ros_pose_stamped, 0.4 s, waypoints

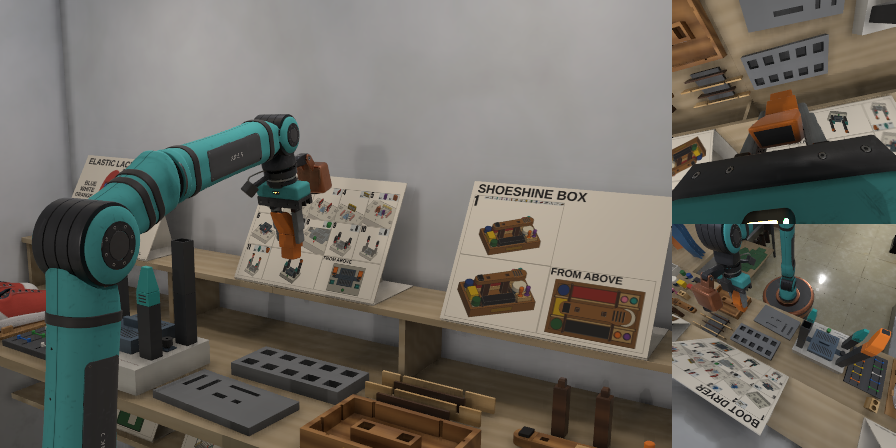R 694 -126 1127, 19 -7 -98, 33 94 -1, 39. Camera -791 -626 1461, 95 25 -19, 26 -97 0
pose: {position: {x: 0.6940, y: -0.1261, z: 1.1274}, orientation: {x: 0.166, y: 0.981, z: -0.020, w: 0.101}}
gripper: {position: 0.0392}

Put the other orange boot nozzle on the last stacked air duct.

pose: {position: {x: 0.7170, y: 0.0202, z: 1.1661}, orientation: {x: 0.166, y: 0.981, z: -0.018, w: 0.100}}
gripper: {position: 0.0293}
